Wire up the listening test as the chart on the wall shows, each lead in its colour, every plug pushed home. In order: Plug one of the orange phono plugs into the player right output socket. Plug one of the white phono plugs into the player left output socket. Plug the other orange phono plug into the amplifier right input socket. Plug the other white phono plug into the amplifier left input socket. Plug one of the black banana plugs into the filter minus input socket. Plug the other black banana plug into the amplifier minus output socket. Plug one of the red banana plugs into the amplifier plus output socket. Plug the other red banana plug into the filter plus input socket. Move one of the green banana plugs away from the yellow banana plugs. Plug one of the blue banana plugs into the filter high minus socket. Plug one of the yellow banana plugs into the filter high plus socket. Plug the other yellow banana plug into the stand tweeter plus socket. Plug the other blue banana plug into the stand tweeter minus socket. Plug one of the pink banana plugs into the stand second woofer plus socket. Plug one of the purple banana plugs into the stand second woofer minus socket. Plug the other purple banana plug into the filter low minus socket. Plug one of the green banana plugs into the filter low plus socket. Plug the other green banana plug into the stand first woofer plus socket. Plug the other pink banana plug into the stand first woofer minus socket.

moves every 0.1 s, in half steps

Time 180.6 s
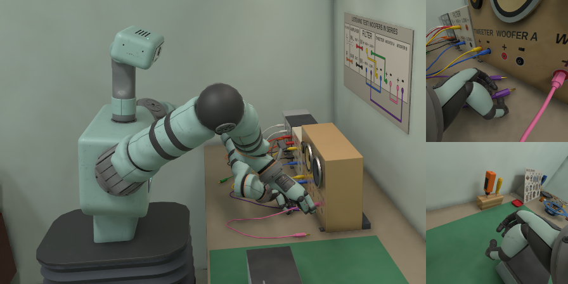C519 R542641521538589526547506412012t514523590i514556592m505537562e495559474 L548690612562574475462500407011t515477590i515444591m505464562e494624663

Lt500496500i500505500
Li501505500
Lt499503500i500505500
Li500505500
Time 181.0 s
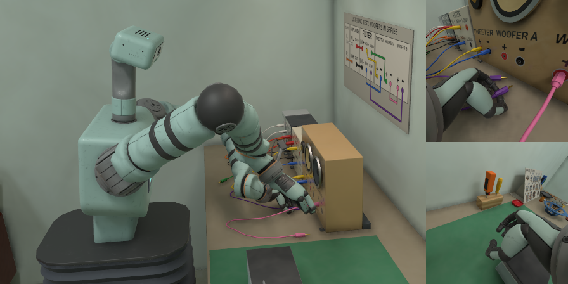C519 R542641521538589526547506412012t514523590i514556592m505537562e495559474 L548690612562574475462500407005t515474590i515450592m505464562e494624663

Li500505500
Li501505500
Lt499500500i500501500
Lt500495498i501503498m500500499
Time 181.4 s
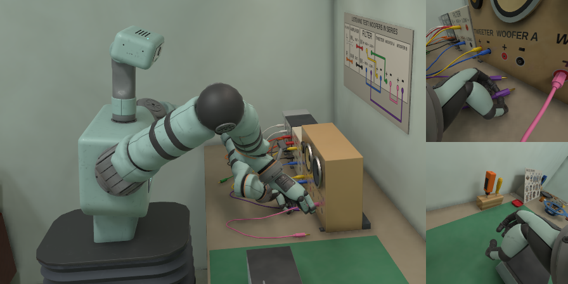C519 R542641521538589526547506412012t514523590i514556592m505537562e495559474 L548690612562574475462500407005t515476591i516453592m505464562e494624663

Lt500490496i501507495m500500497
Lt501487494i502511493
Lt501488495m500500497
Lt501488495i502511494m500500497
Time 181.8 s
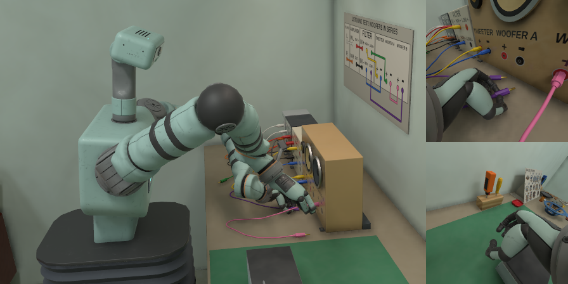C519 R542641521538589526547506412012t514523590i514556592m505537562e495559474 L548690612562574475462500407002t515473589i516454591m505464559e494624663

Lt501490496i502510495
Lt501489495i502511493m500500497
L497490500t501488495i502512493
L499478498501498502500m500500497
